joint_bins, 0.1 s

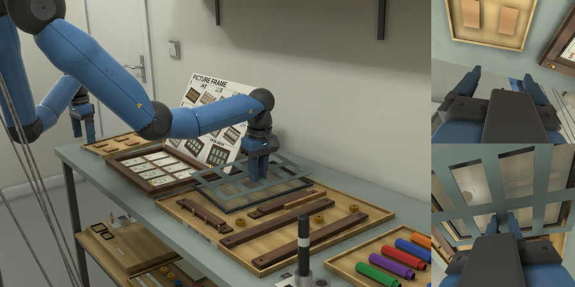R joints 2 33 62 6 -95 -91, 628 -214 911, 0 11 -99, 100 -2 0, 23. L joints 39 0 115 0 -115 -32, 347 430 939, 0 0 -100, 11 -99 0, 94. Torso joints 761. Base. Camera -209 -1311 1470, 51 80 -31, 83 -55 -5

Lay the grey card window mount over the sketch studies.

127 123 140 124 122 134 36 128 128 128 128 128 128 255 128 128 128 128
